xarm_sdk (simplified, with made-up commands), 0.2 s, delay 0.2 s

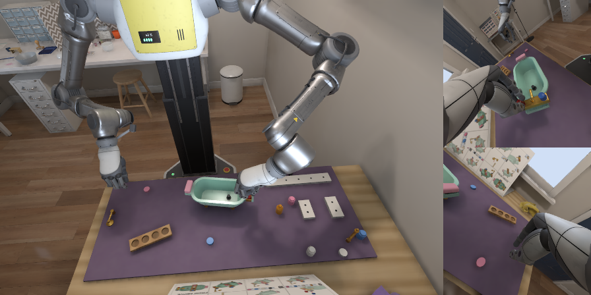R 448 -188 121, 0 0 -100, 100 9 0, 2, tips 16 37 134, 17 63 135, 7 47 80, -11 44 71. L 536 242 131, 0 -5 -100, 0 100 -5, 4, tips 16 -36 135, 26 -54 135, 7 -59 135, -11 -47 60. Base. Camera 947 163 780, -69 1 -72, 6 100 -5
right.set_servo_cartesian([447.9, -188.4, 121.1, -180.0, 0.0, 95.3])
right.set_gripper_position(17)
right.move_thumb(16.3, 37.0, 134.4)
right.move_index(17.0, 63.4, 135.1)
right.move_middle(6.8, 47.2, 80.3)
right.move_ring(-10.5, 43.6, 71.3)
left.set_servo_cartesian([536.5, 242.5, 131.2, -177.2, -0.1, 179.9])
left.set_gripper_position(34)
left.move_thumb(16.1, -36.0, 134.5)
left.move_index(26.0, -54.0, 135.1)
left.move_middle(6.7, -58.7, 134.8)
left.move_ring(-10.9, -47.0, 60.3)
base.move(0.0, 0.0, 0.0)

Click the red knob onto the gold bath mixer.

right.set_servo_cartesian([447.9, -188.5, 121.0, -180.0, 0.0, 95.3])
right.set_gripper_position(19)
right.move_thumb(16.6, 37.5, 134.5)
right.move_index(16.8, 63.8, 135.1)
right.move_middle(6.8, 47.2, 80.2)
right.move_ring(-10.5, 44.1, 71.4)
left.set_servo_cartesian([536.5, 242.5, 128.1, -177.2, -0.1, 179.9])
left.set_gripper_position(0)
left.move_thumb(13.1, -48.0, 130.5)
left.move_index(24.8, -51.4, 134.2)
left.move_middle(5.9, -50.9, 131.0)
left.move_ring(-10.9, -47.1, 60.3)
base.move(0.1, -0.1, 0.0)
